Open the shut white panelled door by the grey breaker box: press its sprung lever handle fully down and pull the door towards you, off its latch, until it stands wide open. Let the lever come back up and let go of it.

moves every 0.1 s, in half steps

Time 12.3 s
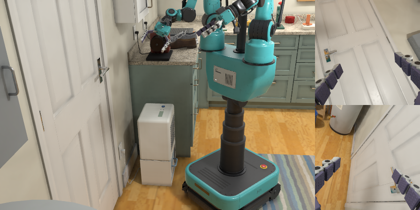C526 R486621701453551428413463531116e576514755 L543589620416551485507482402116e652521714

R503500499 L504500500
R500500504 L496504503498502499500
R502500510500502500500 L491506509495502497500
R503500521501506498500 L477514520489506495500
R496500534504510497500 L454522533482510491500
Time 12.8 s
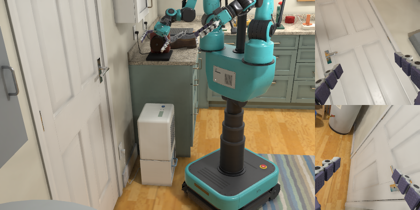C526 R486621703452551429413463532116e575514755 L539591622416553484504478403116e653521713

R489502548504514496500 L429530547477514488500
R482506563505518494500 L410534560471516486500
R478508579505522494500 L399538572470518485500
R477508594506524492500 L394540581470520485500
R479506604509528491500 L395542588470522485500
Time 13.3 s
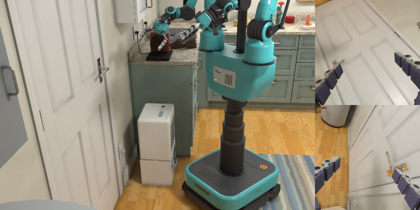C526 R482622715447555436415466541116e579513756 L523597633420558483492461408116e655518698

R482504612509530491500 L397542594470522485500
R486506616509530491500 L400542597470522485500
R490508618509532491500 L400542597470520485496
R494508618510532489500 L401542598469520487500
R499508618510532489500 L404544597471522487487
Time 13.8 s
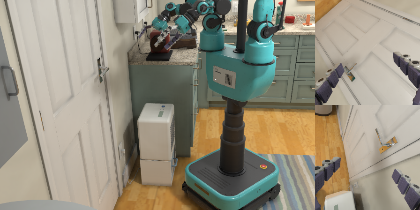C526 R478624741439563453424469557116e585514755 L499607654424562480473443423108e638514684

R506508617510532489500 L407544596471522487500
R511508615509530491500 L408544595469522487488
R518506607509528491500 L409546596469522487500
R521504600509526491500 L409546596467524486484
R523502588508524493500 L409548596466524487500
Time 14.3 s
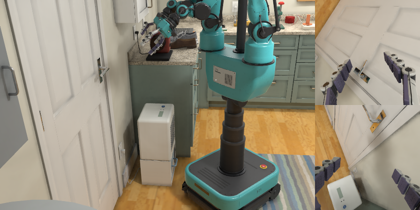C526 R480625761435569467433470568116e589514752 L482615671427564477458431440079e614515684

R522502576507520495500 L410548594466524487485
R517502560504516496500 L409550593465524489500
R514500543504512496500 L407550592463524488493
R509500527 L404552588462524487500
L402552583461524489500
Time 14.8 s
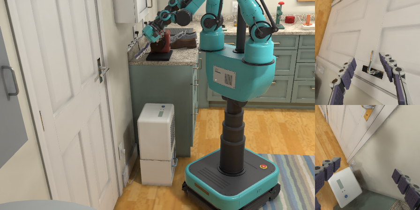C526 R482625773435572476440470574116e591514749 L460626691429564472443423471059e591524691

L403554577461526489500
L404556570460526491500
L410554560462524492500
R504498500 L417550550463520493500
L434540534470516494500
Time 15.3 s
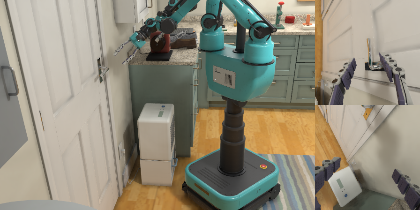C526 R482625773435572477440470574116e591514749 L440637704428560466435424502059e572540701

L453530523478512495500
L473518513487508498500
hold
hold
L502500501
hold
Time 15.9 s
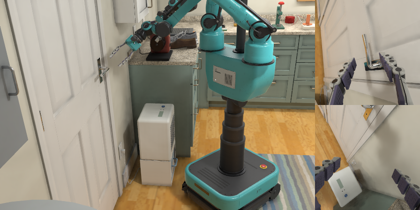C526 R482625773435572477440470574116e592514749 L435640706427559465434425510059e566547704

hold
hold
hold
R506498501 L505500498
R509498500
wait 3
